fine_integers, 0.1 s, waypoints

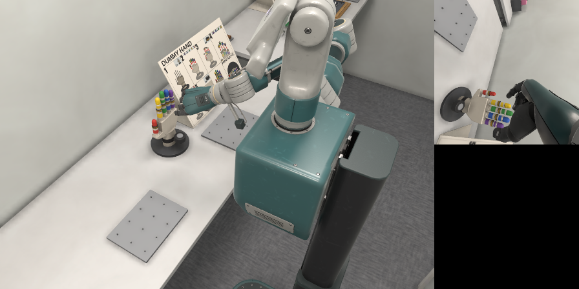R 454 -246 1026, 61 -42 -67, 57 82 1, 46, tips 15 5 125, 15 89 126, 7 43 74, -10 40 66, -21 39 60. Base. Camera -84 516 1809, 35 -61 -71, -87 -50 0
45402,-24595,102577,6921,22181,-2990,4645,1453,464,12456,1511,8870,12579,663,4349,7389,-989,3986,6612,-2104,3878,5964,0,0,0

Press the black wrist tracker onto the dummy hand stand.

45017,-24373,104144,7434,21719,-3395,4610,1448,473,12457,1514,8887,12579,664,4352,7350,-997,4079,6567,-2082,3871,5970,9,-13,-4
